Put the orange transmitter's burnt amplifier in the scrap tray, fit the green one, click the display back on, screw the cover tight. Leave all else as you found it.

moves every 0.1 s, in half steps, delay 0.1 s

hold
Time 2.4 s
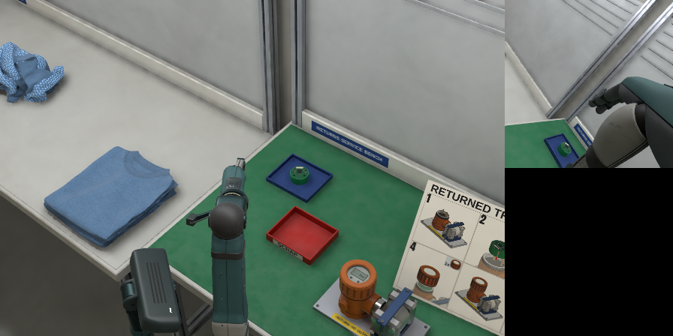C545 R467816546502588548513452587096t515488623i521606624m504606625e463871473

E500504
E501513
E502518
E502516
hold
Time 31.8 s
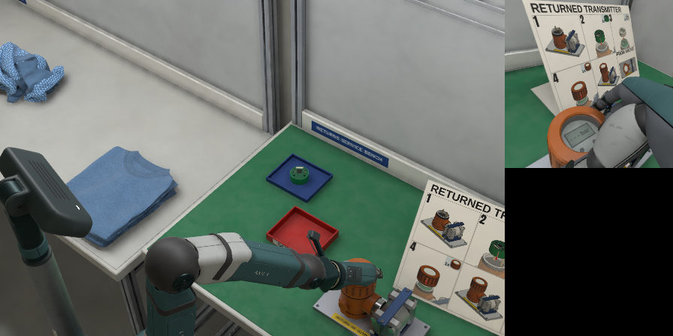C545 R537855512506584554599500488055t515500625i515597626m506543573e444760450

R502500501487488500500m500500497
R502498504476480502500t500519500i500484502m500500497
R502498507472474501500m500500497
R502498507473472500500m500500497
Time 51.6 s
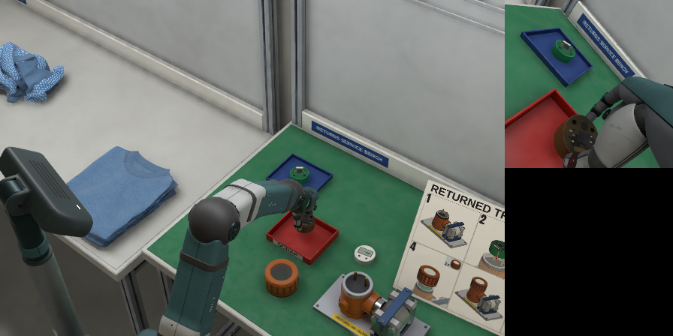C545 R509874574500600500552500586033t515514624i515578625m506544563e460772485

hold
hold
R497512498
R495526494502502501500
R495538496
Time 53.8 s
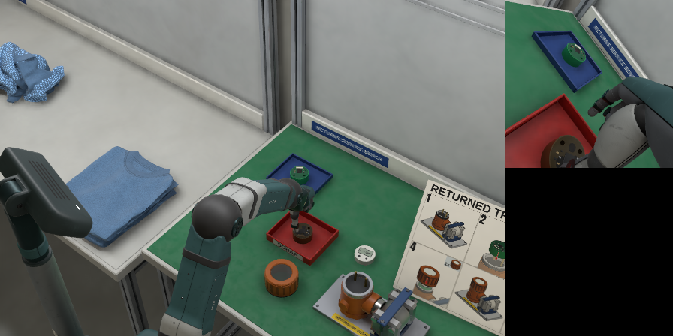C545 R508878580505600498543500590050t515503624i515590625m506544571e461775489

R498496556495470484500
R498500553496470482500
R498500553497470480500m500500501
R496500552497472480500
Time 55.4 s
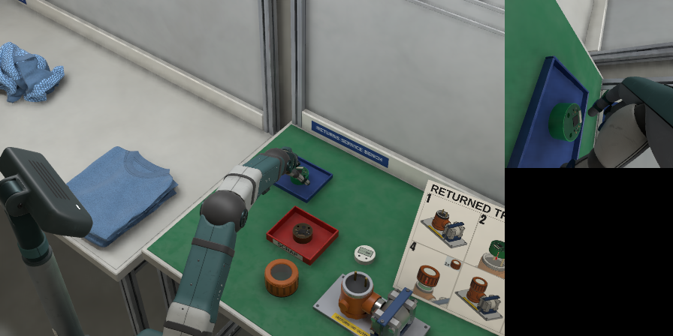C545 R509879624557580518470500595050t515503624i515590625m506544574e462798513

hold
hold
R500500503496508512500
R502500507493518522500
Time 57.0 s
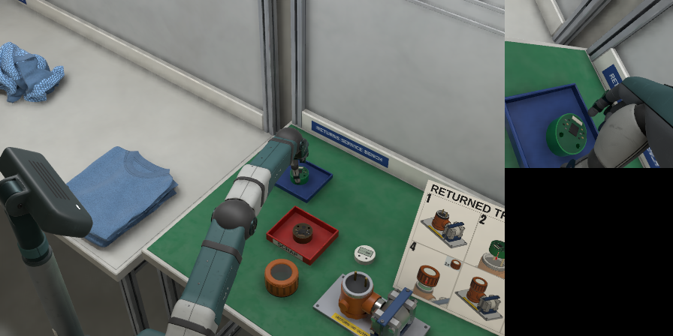C545 R509880627509600497526500596050t515503624i515590625m506544574e467811519

R503502500507530520500
R503502500509530522500
R503502500510530520500
R503502500511530518500
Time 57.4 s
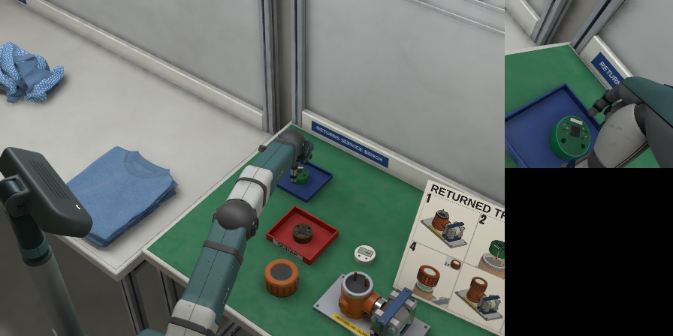C545 R509881627494600503547500588050t515503624i515590625m506544574e468812519

R504502498513530520500
R503504500513530520500
R503504500514530518500
R501504498517528518500
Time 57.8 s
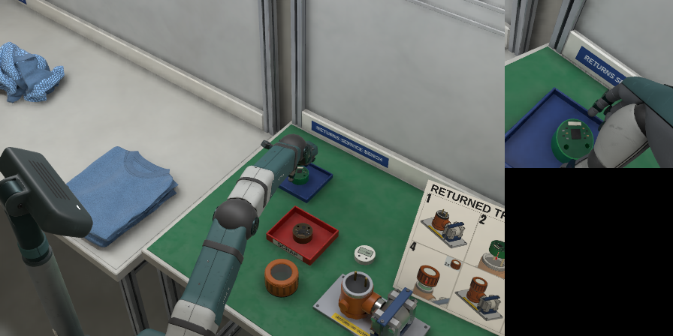C545 R509881627483597514565501576050t515503624i515590625m506544574e468809517

R501504496518528516500
R501504496520526517500
R501504496520526517500
R501506496522526517500
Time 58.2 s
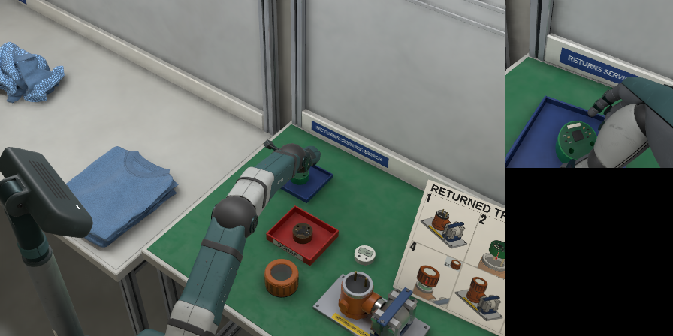C545 R509882628476592531578500562050t515503624i515590625m506544574e468805515

R501506496522524517500
R501508496524522515500
R500514497519518512500
R500520497514512508500
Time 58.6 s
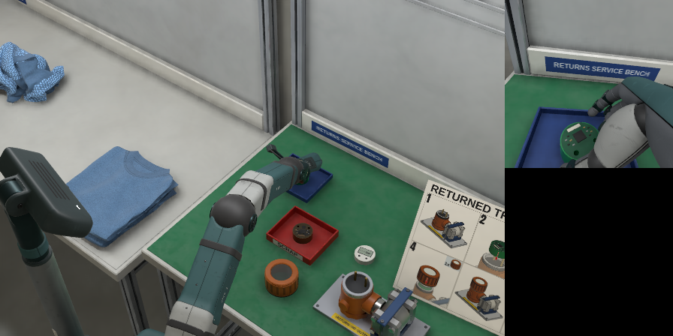C545 R509883627473582550588500548050t515503624i515590625m506544574e467802513

R500516500
hold
hold
R501500498500500500500
R500500500
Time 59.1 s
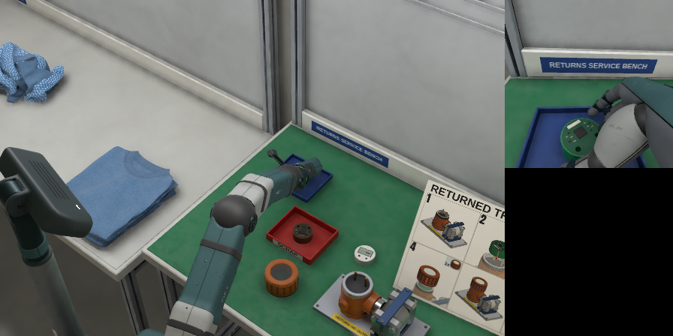C545 R509885628472579554589500545050t515503624i515590625m506544574e467802514

R499498502491492496500
R499496504481484488500
R499496504476478485500
R499498504476476485500
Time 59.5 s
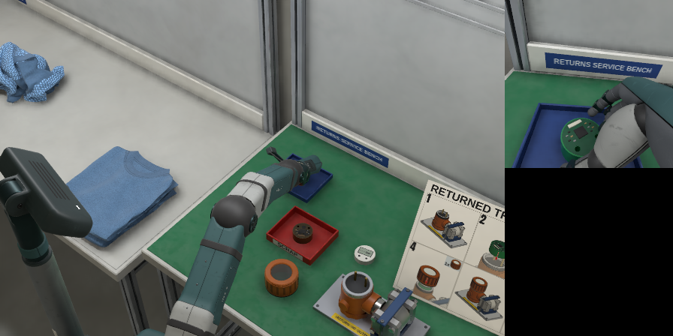C545 R509885628473585545586500551050t515503624i515590625m506544574e467803514

R499498504478474483500
R499498504479474484500
R498498503480474483500
R498498503482474484500
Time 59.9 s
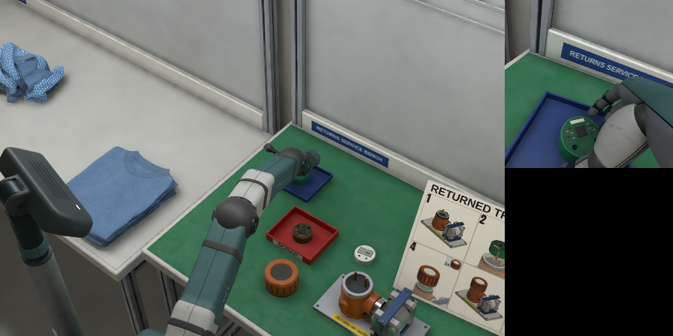C545 R509885628477594526575500566050t515503624i515590625m506544574e468807516

R498498503483472482500
R498500503486472482500
R496498505486472482500
R496500505488472483500
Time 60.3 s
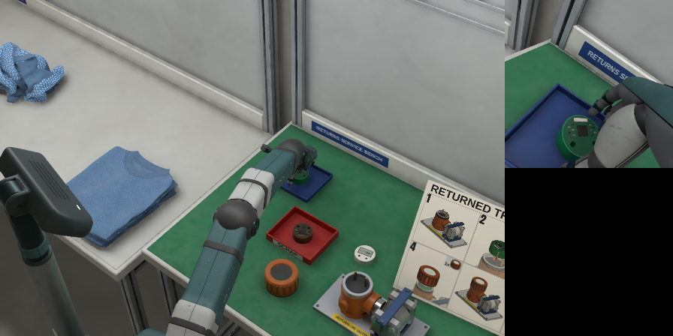C545 R509885628485598512561500579050t515503624i515590625m506544574e468811518

R498500503489470482500
R497500500490470480500
R497498500492470481500
R496498502493472480500
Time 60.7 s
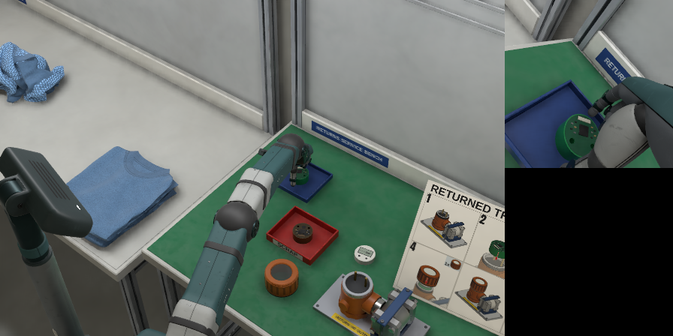C545 R509885628497600501543500590050t515503624i515590625m506544574e468815520

R496500502494472481500
R496500502494470481500
R494498501496470479500
R496500499496470479500
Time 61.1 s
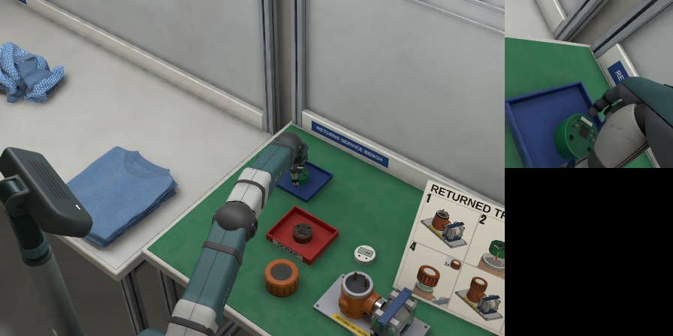C545 R508885628511599497523500597050t515503624i515590625m506544574e467815520

R496500499497472478500
R496502499498472479500
R496500499500472477500
R495502496501472476500
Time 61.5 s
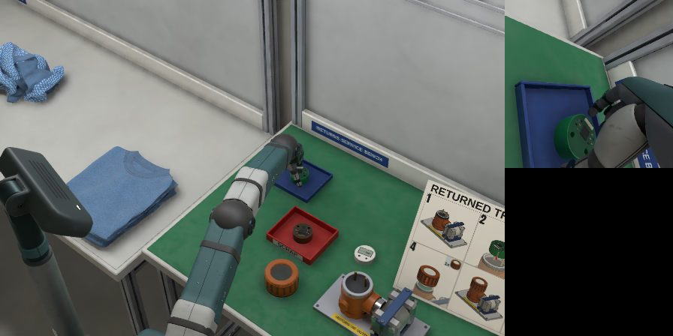C545 R508885628527596499503500600050t515503624i515590625m506544574e466813520

R495500496504474475500
R495502496504474475500
R495502496504474475500
R495504496505476474500
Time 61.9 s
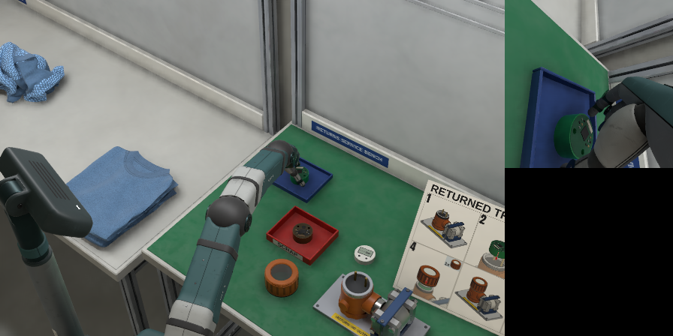C545 R508885628543590508483500599050t515503624i515590625m506544574e464808518

R495502496508478473500
R498502496506480475500
R500500497505486484500
hold
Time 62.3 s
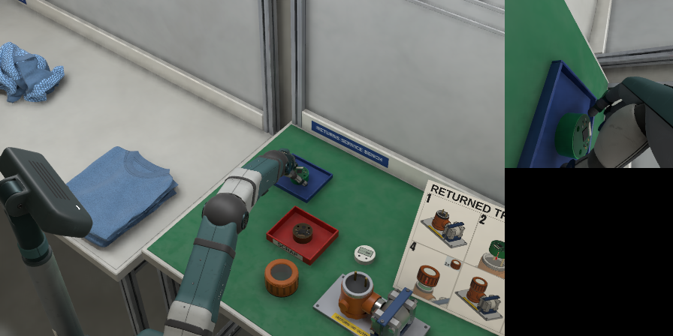C545 R508885628557580519468500595050t515503624i515590625m506544574e463804517

hold
hold
R500500500500500500500t500511500i500488500
hold
Rt500511500i500489500
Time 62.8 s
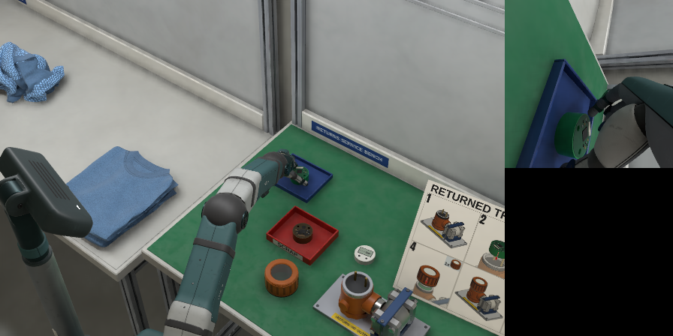C545 R508885628558579520467500595046t515505625i515588625m506544574e462803516

Rt500510500i500488500
Rt500499500i500498500
R500502500t501503499i501495499m500500499
Rt501508499i501492499m500500497
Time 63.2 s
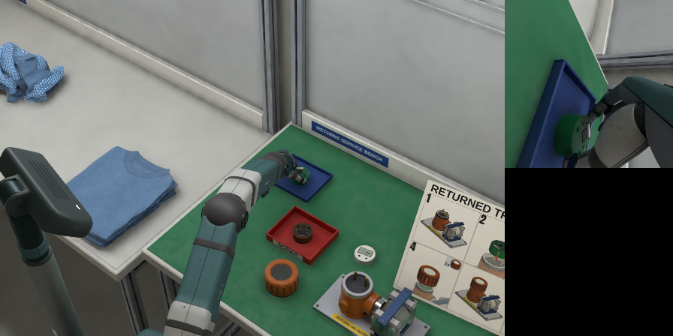C545 R508885628558579520467500595035t515511625i515579626m506544574e462803516

Rt501510499i501491499
R501504498t501512499i501489499m500500497
Rt501512499m500500497
R500502500m500500497
R500502500m500500497
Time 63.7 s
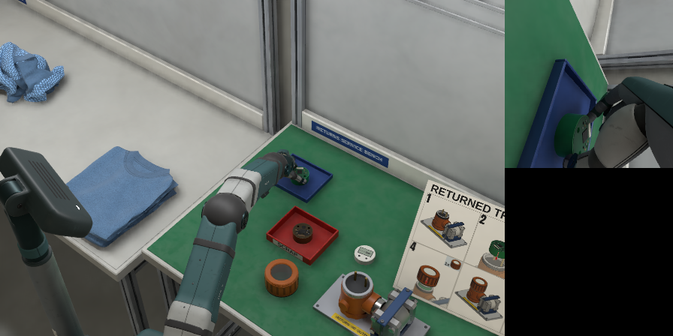C545 R508885628558579520467500595033t515513624i515578625m506544570e462803516

R502502501498504506500
R503500502494514518500m500500497
R505500504492520527500
R505500504492524527500m500500497
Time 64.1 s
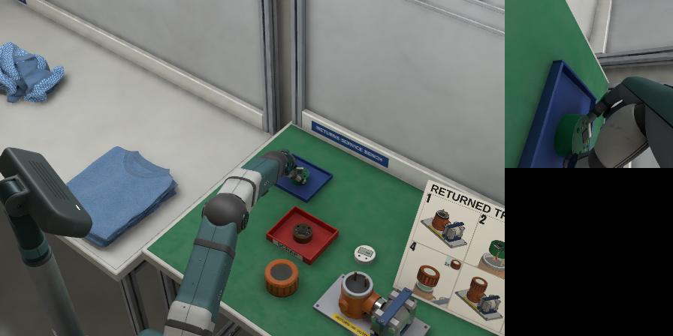C545 R508885628554582517471500596033t514513624i515578625m506544567e463804517

R505502504495524526500
R504502501495526526500m500501498
R504502501495526526500
R506502502496528525500
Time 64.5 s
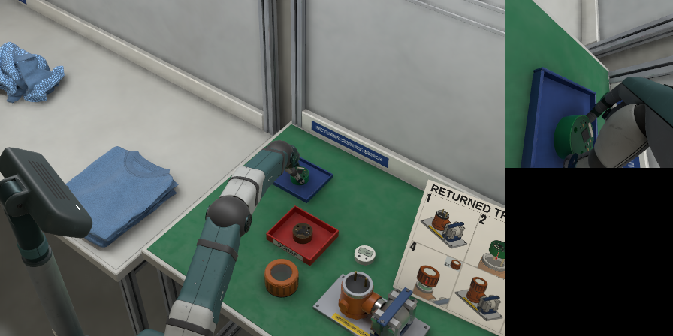C545 R508885628540592505488499599033t514513624i515578625m506544564e464809519

R506502502499528524500
R506502502500528523500
R506502499502530524500
R506502499502530524500
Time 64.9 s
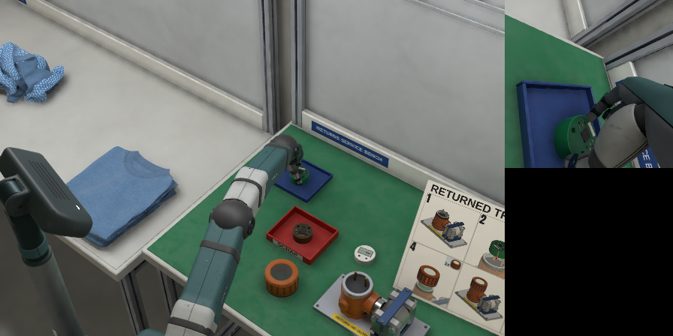C545 R508885628524597499507500600034t514513624i515578625m506545563e466813520

R506502499503530522500
R506502499504530521500
R506502499506530522500
R506502499507530520500
